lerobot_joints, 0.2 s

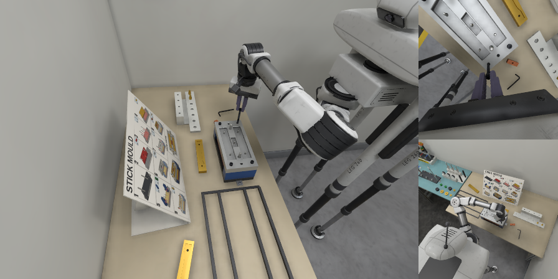R joints -51 112 69 129 60 91 -143, 545 -120 1042, -1 0 -100, 86 -51 0, 11. Torso joints 613. Base. Camera 813 497 1564, -16 -65 -74, -98 18 5
{"j1.pos": -50.7, "j2.pos": 112.0, "j3.pos": 68.8, "j4.pos": 129.5, "j5.pos": 59.5, "j6.pos": 91.2, "j7.pos": -142.7, "grip.pos": 10, "t1.pos": 613.4, "forward.pos": 0.0, "left.pos": 0.0, "turn_left.pos": 0.0}

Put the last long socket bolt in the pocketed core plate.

{"j1.pos": -50.4, "j2.pos": 110.6, "j3.pos": 73.0, "j4.pos": 131.9, "j5.pos": 63.3, "j6.pos": 88.3, "j7.pos": -143.5, "grip.pos": 0, "t1.pos": 613.4, "forward.pos": 0.1, "left.pos": -0.1, "turn_left.pos": 0.0}
